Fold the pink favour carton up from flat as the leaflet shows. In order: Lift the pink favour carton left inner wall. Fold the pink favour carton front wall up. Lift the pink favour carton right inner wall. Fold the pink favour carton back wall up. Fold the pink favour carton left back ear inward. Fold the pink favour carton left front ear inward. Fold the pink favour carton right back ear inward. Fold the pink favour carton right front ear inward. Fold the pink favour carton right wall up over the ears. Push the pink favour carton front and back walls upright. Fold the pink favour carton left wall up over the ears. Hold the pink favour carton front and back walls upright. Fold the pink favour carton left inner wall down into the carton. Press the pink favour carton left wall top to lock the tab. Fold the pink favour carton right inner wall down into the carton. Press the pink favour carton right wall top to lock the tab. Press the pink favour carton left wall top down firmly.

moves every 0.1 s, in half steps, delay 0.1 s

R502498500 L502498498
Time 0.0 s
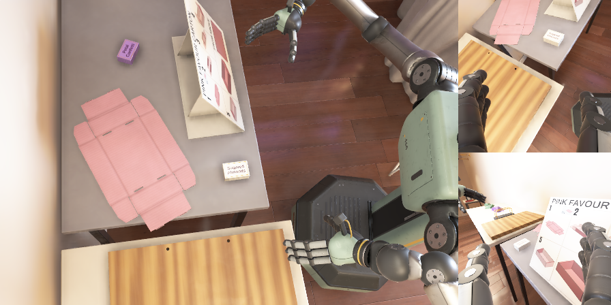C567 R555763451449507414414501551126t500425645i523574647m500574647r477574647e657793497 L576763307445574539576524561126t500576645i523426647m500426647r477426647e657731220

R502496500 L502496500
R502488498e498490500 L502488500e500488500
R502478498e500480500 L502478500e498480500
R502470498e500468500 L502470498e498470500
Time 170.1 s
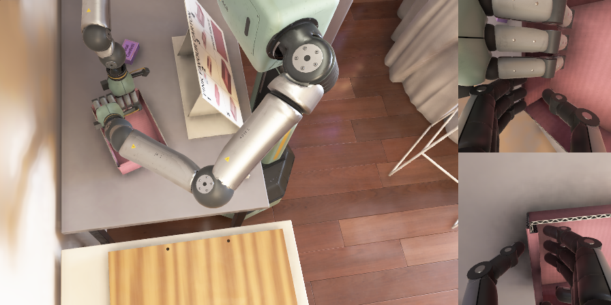C567 R440816429503600494546493411025t500477645i523521646m500520646r477521646e427721501 L429807415466567566529575440021t500520645i523481647m500481647r477482647e512733327

L505528494i500521493
L503514499
L500504500
L501496498i500516493e485482503
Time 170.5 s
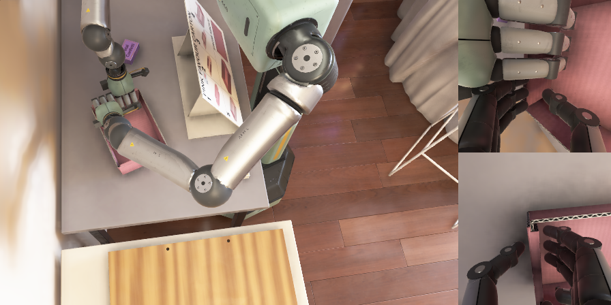C567 R440817429503600494546493411025t500477645i523521646m500520646r477521646e427721501 L428806416467568565531573439015t500520645i523487646m500487646r477488645e510732328

L503486495i500512494m500510496r500508497
L503470499i500497500m500497500r500491503
L508458493i500486505m500487504r500486505
L510456485i500484506m500486504
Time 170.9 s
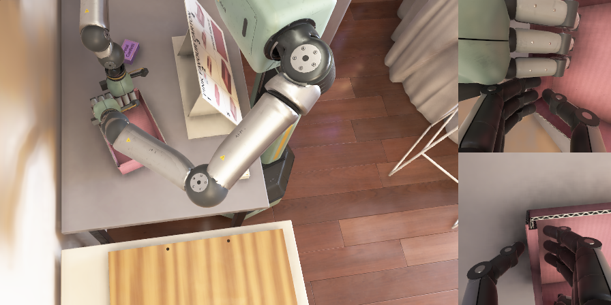C567 R439816428503600494546493411025t500477645i523521646m500520646r477521646e427721501 L428801415468571563532571437010t500520645i523493643m500492643r477489644e510728326

L508472489m500490503r500493502
Li500494502
hold
hold
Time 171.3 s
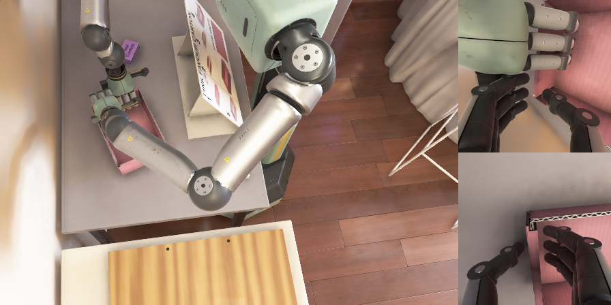C567 R440816429503600494546493411025t500477645i523521646m500520646r477521646e427721501 L429798413468571563532570437019t500520645i523483646m500483646r477483646e511727324

L502498501
hold
hold
hold
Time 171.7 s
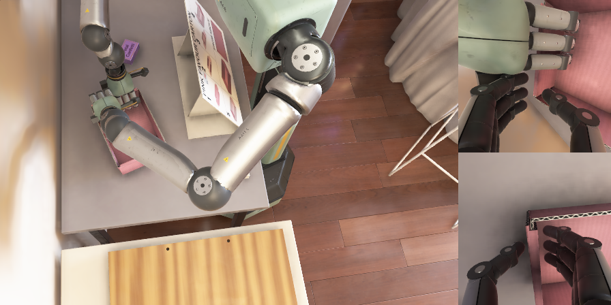C567 R440816429503600494546493411025t500477645i523521646m500520646r477521646e427721501 L429797413468571563532570437020t500520645i523482647m500483646r477483646e511726324

hold
L520496488493500496500
R502496501 L539492473484500492500
R502476501498500499500e494478499 L555486459475500487500
R502450501e488458505 L568486452470502484500t500502500i500498500m500497500r500497500
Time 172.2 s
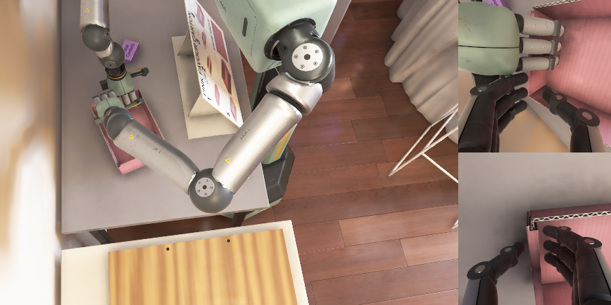C567 R439813429503600493546492411025t500477645i523521646m500520646r477521646e427719501 L438796406473581552537559428020t500520645i523482647m500483646r477483646e512722321

R502426501496500498500e486438504 L570488449468500483500t500503500i500497500m500496500r500496500
R501418498495500497500e488432505 L569490446468500483500
R500426482490500493500e493448510 L569492442468500483500
R499446463485500490500t500502500i500498500m500500501r500499500 L570494440471500482500
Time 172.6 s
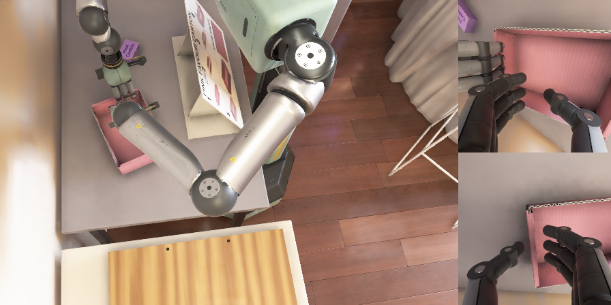C567 R440797426507599487545485412025t500477645i523521647m500520646r477521646e425706504 L453794393483593532542536417026t500522645i523479647m500479646r477479646e513712317

R497470442477500488500t500502499i500499500r500499500 L569496437471500482500e499460493
R497494428472500485500t500509497i500496499m500496499r500496499 L565500437471500482500
R494512425470500484500t500502500i500498500m500498500r500498500 L555512447473500486500
R493524427468500483500t500505499i500497499m500497499r500498500 L543526462479500489500e487484507
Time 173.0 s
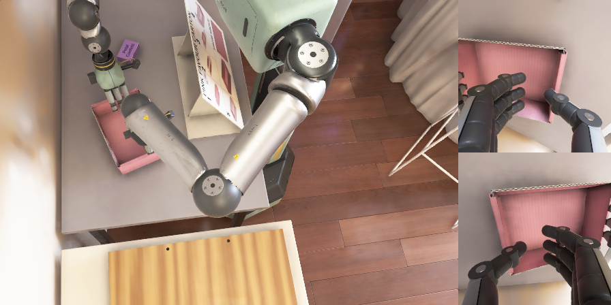C567 R438797410517593467542463417019t500482644i523518646m500518646r477518646e425710505 L466796380493599512545514412026t500523645i523479647m500479646r477479646e514706316

R497530428468500483500t500510497i500494499m500494499r500495499 L525544479486502493500e479490514
R501532428468502483500t500499500i500501500m500500501r500501500 L508558493493500496500e480512517
R511522422470502484500t500496502i500502501m500501501r500501501 L504566502497500496500e484532517
R523510417473500488500 L502566501496500498500e487536516
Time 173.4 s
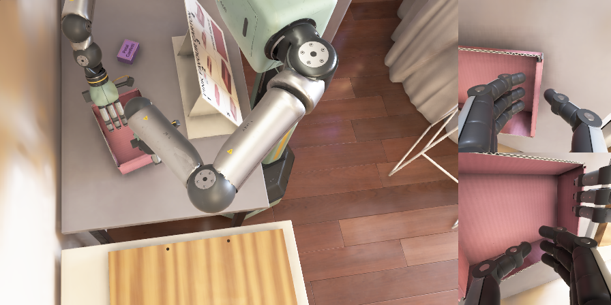C567 R439802393527581448536441428016t500483644i523517646m500517647r477518646e427719502 L467809378497600507545508411026t500523645i523479647m500479646r477479646e510708318

R535504417476500490500 L502554501
R540506419481500490500m500501500 L504542502
R535506433486500493500 L504522502500500500500
R530506448490502497500
